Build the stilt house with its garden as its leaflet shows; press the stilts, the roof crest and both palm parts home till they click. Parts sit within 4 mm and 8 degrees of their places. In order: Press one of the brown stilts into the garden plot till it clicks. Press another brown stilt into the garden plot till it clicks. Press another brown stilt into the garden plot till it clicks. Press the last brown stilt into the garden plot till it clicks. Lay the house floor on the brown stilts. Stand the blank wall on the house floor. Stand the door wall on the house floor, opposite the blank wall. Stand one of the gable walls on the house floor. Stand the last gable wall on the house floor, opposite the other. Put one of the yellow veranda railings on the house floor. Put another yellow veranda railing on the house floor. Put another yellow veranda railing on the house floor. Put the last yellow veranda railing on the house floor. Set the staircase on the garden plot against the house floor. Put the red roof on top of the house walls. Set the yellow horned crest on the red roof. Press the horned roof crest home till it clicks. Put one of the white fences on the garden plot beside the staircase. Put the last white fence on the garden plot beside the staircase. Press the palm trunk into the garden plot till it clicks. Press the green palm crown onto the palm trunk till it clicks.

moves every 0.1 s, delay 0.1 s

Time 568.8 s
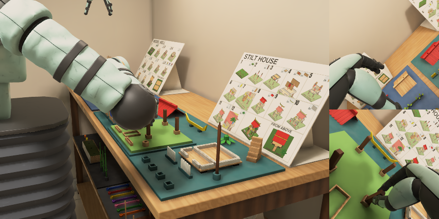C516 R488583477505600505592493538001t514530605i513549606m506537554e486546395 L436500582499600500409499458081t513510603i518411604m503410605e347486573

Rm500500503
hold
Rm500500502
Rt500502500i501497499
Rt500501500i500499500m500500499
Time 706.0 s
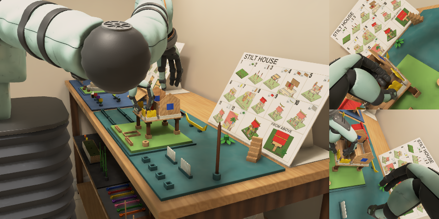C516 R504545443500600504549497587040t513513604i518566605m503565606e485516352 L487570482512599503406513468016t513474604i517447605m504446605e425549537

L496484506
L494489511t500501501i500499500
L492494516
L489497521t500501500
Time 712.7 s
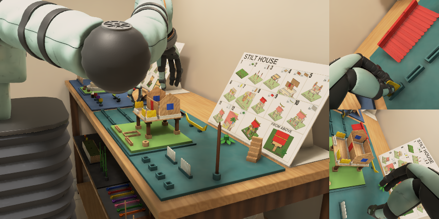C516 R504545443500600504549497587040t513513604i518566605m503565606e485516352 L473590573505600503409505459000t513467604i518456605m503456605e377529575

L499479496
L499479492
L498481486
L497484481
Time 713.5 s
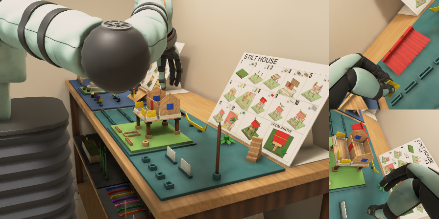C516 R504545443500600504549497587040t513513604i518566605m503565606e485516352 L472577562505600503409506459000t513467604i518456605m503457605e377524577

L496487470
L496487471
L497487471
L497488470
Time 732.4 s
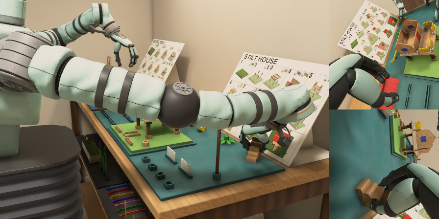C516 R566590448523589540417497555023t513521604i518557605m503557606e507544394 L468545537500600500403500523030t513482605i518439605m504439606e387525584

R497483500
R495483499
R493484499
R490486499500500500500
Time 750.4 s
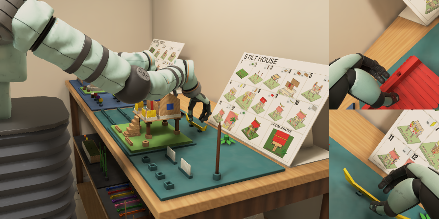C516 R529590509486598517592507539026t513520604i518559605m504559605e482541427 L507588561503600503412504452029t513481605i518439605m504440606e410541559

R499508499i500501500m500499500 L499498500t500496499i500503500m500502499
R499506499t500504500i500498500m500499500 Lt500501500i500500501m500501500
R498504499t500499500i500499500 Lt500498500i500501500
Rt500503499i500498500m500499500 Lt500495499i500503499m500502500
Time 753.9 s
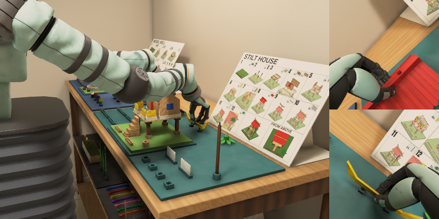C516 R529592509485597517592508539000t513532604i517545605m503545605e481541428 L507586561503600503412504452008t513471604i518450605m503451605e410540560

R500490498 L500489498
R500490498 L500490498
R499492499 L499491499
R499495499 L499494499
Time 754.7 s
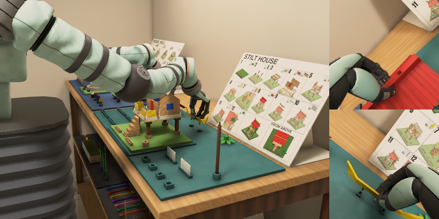C516 R529588509485597517592508539000t513532604i517545605m503545605e482540427 L507581561503600503412504452008t513471604i518450605m503451605e410539561

R499487498 L498487498
R500481497 L497480497
R500477495501500499500 L496475496
R501475491 L495472493
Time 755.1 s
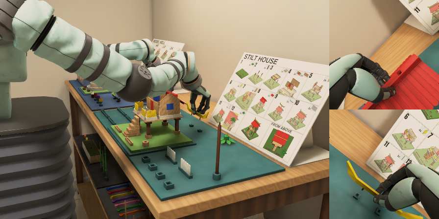C516 R529581508485597517592507539000t513532604i517545605m503545605e483540425 L506574561504600503412504452008t513471604i518450605m503451605e410537562

R503476487501500499500 L494472490
R505478482e509497485 L493474485
R508480478500500499500 L491476481
R509481474500500498500 L491478479
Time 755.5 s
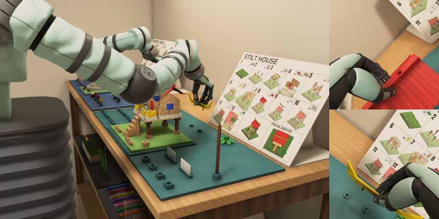C516 R532571501487597518592505539000t513532604i517545605m503545605e486539419 L503563555504600503412505452008t513471604i518450605m503451605e410534564

R510483471501500498500 L490479479500501501500
R510484470501500499500 L490479478
R510484470501500499500 L490480478
R510485470 L491481478500501500500
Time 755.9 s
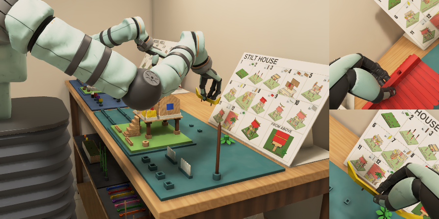C516 R536565490489598519592502539000t513532604i517545605m503545605e488540411 L500556547503600503412504453008t513471604i518450605m503451605e411533564

R511485471500500499500 L492482477500502500500
R511484472500500498500t500507498m500498500 L494484475
R510484472 L496486473499501501500e514492496
R509485473501500499500 L498489471500502501500t499492498m500504499
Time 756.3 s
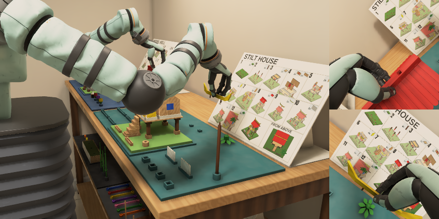C516 R542558476492598520592500539000t513532604i517545605m503545606e490539398 L497548535503600502411504455008t513471604i518450605m503451605e416530563

R508486475 L500492470
R507488478500500499500 L502495470500501500500
R506489482 L503497471499502500500
R505490485 L503497471
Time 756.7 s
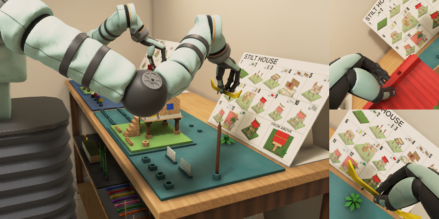C516 R545554468493598521592498539000t513532604i517545605m503545606e491538393 L497546524503600503410504457008t512471604i518450605m503451606e421528560

R503491488 L504498471500501500500
R502494491 L504498471500501500500
R501496494 L504499471
R500497497 L504500473
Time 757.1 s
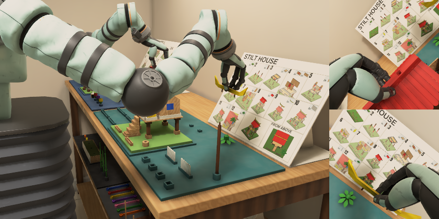C516 R547551463493598521592498539000t513532604i517545605m503545606e492536389 L499546511503600503409504458008t512471604i518450605m503451606e429528553

L503501476
L503506480
L502510485
L501512492
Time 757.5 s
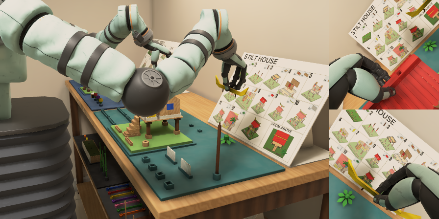C516 R547551462493598521592498539000t513532604i517545605m503545606e492536388 L502549500503600503409504458008t512471604i518450605m503451606e435529545

L500512495
L499509498
L499506499
R499498500 L499503499
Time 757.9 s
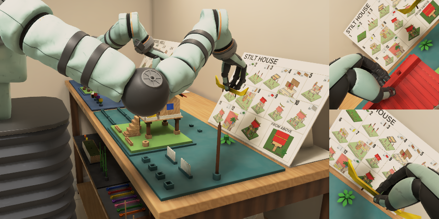C516 R547551462493598521592498539000t513532604i517545605m503545606e492536388 L502554499503600502409504458008t512471604i518450605m503451606e434531544

hold
Rm500497498
hold
hold
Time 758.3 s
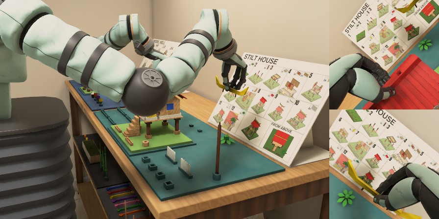C516 R547551462493598521592498539000t513532604i517545605m503545605e492536388 L502555499503600502409504458008t512471604i518450605m503451606e434532544

Lt501492498m501504498
R498498501 L498498501
hold
R498498501
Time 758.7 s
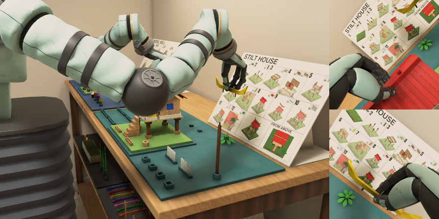C516 R547551462493598521592498539000t513532604i517545605m503545605e492536389 L502555499503600502409504458008t513471605i518450605m504451605e434532544

hold
hold
L499499501500502500500
L499500501500503501500
L499500500500502502500
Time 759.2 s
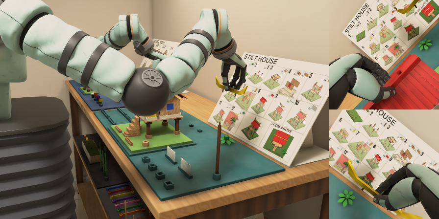C516 R547551463493598521592498539000t513532604i517545605m503545605e492536389 L502555499503600502409504459008t513471605i518450605m504451605e434532544

L499500500500502501500
hold
L498499500500501500500
hold
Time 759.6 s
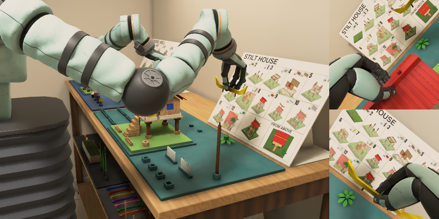C516 R547551463493598521592498539000t513532604i517545605m503545605e492536389 L502556499501600502408502462008t513471605i518450605m504451605e434532544

hold
hold
L499499500500499501500
L499500500
L499500500
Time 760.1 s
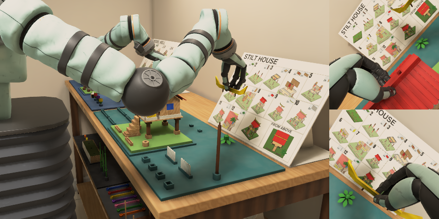C516 R547551463493598521592498539000t513532604i517545605m503545605e492536389 L502556499500600502408501462008t513471605i518450605m504451605e434532544

L499500500
L499500500
hold
L498499501
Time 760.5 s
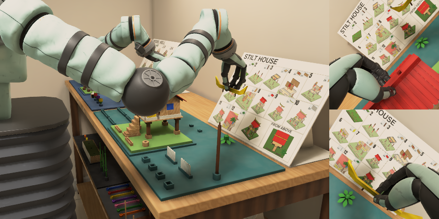C516 R547551463493598521592498539000t513532604i517545605m503545605e492536389 L502557499500600502408501462008t513471605i518450605m504451605e434532544

hold
L499499500
hold
hold
L498499500
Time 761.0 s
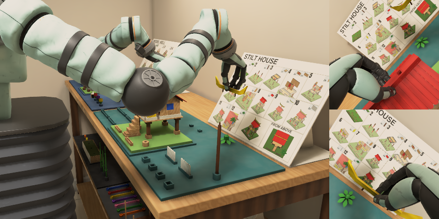C516 R547551463493598521592498539000t513532604i517545605m503545605e492536389 L502557499500600502408501462008t513471605i518450605m504451605e434532544

L498499500499501499500
L498499500
L498500500500500500500
hold
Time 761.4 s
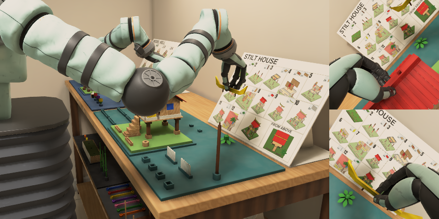C516 R547551463493598521592498539000t513532604i517545605m503545605e492536389 L502557499501600502407501462008t513471605i518450605m504451605e433532544

hold
L499499500
hold
L498499500
Rt499507498
hold
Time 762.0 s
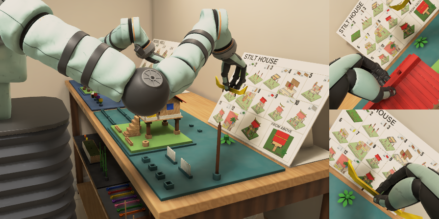C516 R547551463493598521592498539000t513532604i517545605m503545605e492536389 L502558499501600502407501462008t513471605i518450605m504451605e433533544

hold
Lt500496499i500502500m500502499
Lt499500500i500501500m500501500
Lt500501500i500499500m500499500
Lt500502500i500498500m500498500
Lt500502500i500497500m500497500
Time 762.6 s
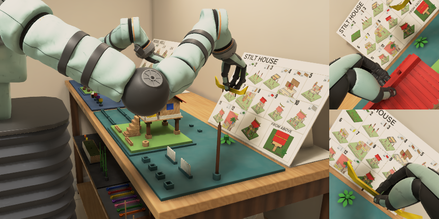C516 R547551463493598521592498539000t512532604i517545605m503545605e492536389 L502558499501600502407501462011t513473605i518449605m504449606e433533544

Lt500503500i500497500m500497500
Lt500507500i500493500m500493500
Li500495500
hold
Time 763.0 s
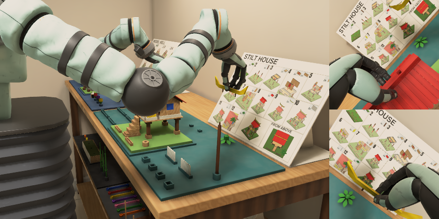C516 R547551463493598521592498539000t512532604i517545605m503545605e492536389 L502558499501600502407501462023t513479605i518443605m504443606e433533544

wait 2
Li500499500
L499497500
L499494500
L499490500m500499500
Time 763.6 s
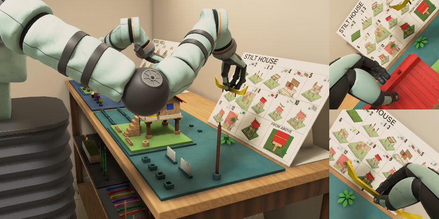C516 R547551463493598521592498539000t512532604i517545605m503545605e492536389 L502558499501600502407501462026t513480605i518441605m504442606e433533544

L499487500
L498485501
L497484502
R496497502 L496485505
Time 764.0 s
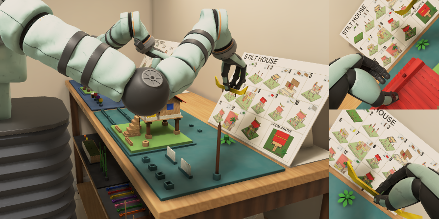C516 R547551463493598521592498539000t512532604i517545605m503545605e492536389 L502553499501600502407501462027t513480605i518441605m504441606e435530545

R493496504 L495488507
R489496508 L493490510499502500500t500501500i500499500
R484495511 L491492513498505499500
R481494514501500499500t501507498 L490494516497507499500
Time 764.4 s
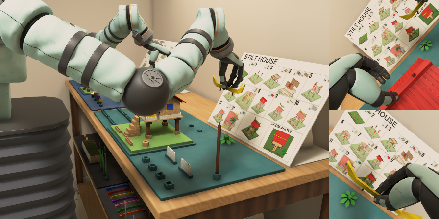C516 R544550465493598521592498539000t512532604i517545605m503545605e492537390 L500548503501600501407501464027t513481605i518441605m504441606e432528549

R479493516 L489494519497509499500
R478493516 L487495521496511500500m500499500e476509518
R477493516 L486495523495514500500
R477493516 L486495524494515499500
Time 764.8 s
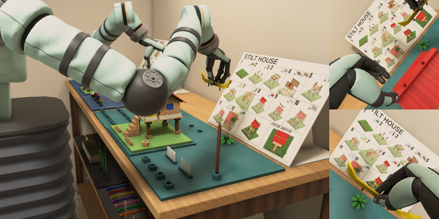C516 R535548472494597522592497539000t513532604i517545605m503545605e491537394 L496546511501600495402500479028t513481605i518440605m504440606e421531558

R477494515 L486495525494516499500
R477495515 L486495524494516498500
R478495515501499500500 L487495523493517498500
R477495514 L488496521494517499500t500501500i500499500
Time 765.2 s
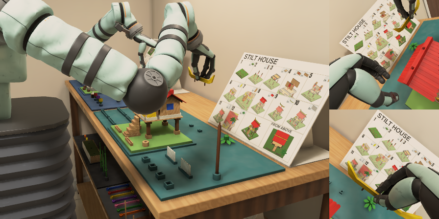C516 R527546478494597522592497538000t513532604i517545605m503545605e491538397 L491544520502599486400502500029t513481605i518440605m504440606e411533564

R477496513 L489496518494516499500
R477497513500500500500 L490496516494516499500
R477497513 L491497515495515499500
R476497513 L492497513495513499500
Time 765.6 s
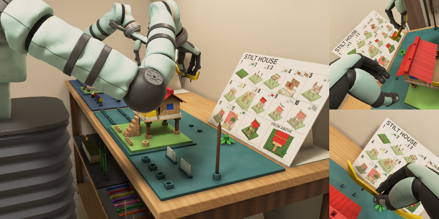C516 R517545485494597522592496539000t513532604i517545605m503545605e490539402 L487543527499597477403505525030t512482605i518439605m504440606e402534568

R476498513501500500500 L493497512496512499500e497503499
R477498513 L494497510497510499500
R479498511 L495497507497507499500
R482500510500499500500 L496497505498504500500
